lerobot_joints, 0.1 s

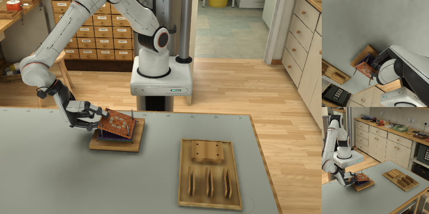R joints 42 37 90 -4 102 3, 519 -176 82, -4 97 -23, 2 -23 -97, 8, tips 22 52 176, 34 82 178, 9 81 178, -15 61 80, -31 59 73. Torso joints 455. Base. Camera 1461 37 772, -83 0 -56, 0 100 1
{"j1.pos": 41.6, "j2.pos": 36.6, "j3.pos": 89.6, "j4.pos": -3.9, "j5.pos": 101.9, "j6.pos": 3.4, "grip.pos": 6, "thumb_x.pos": 21.9, "thumb_y.pos": 51.9, "thumb_z.pos": 175.8, "index_x.pos": 34.2, "index_y.pos": 81.9, "index_z.pos": 178.0, "middle_x.pos": 9.3, "middle_y.pos": 81.0, "middle_z.pos": 177.8, "ring_x.pos": -14.7, "ring_y.pos": 61.2, "ring_z.pos": 79.6, "little_x.pos": -31.0, "little_y.pos": 58.7, "little_z.pos": 73.0, "t1.pos": 455.0, "forward.pos": 0.0, "left.pos": 0.0, "turn_left.pos": 0.0}

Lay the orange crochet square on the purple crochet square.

{"j1.pos": 42.1, "j2.pos": 36.9, "j3.pos": 89.0, "j4.pos": -4.4, "j5.pos": 102.4, "j6.pos": 2.9, "grip.pos": 6, "thumb_x.pos": 21.8, "thumb_y.pos": 51.9, "thumb_z.pos": 175.7, "index_x.pos": 34.1, "index_y.pos": 81.8, "index_z.pos": 177.9, "middle_x.pos": 9.3, "middle_y.pos": 82.2, "middle_z.pos": 177.8, "ring_x.pos": -14.7, "ring_y.pos": 60.6, "ring_z.pos": 81.1, "little_x.pos": -31.1, "little_y.pos": 58.0, "little_z.pos": 74.7, "t1.pos": 455.0, "forward.pos": -0.1, "left.pos": -0.1, "turn_left.pos": 0.0}
